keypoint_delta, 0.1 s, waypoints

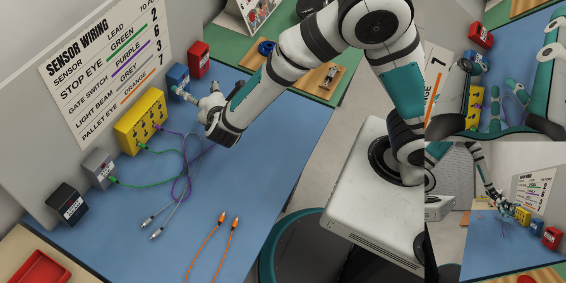R -5 809 716, -11 54 83, -7 83 -55, 42, tips 0 -29 147, 112 -37 130, 17 24 147, -17 24 146, -113 -37 129. Base. Camera 958, -1 82 58, 100 1 0

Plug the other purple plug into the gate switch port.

R502506503531501502520507497t500500500i501499500m500500500r501499500l501500501 B500500500
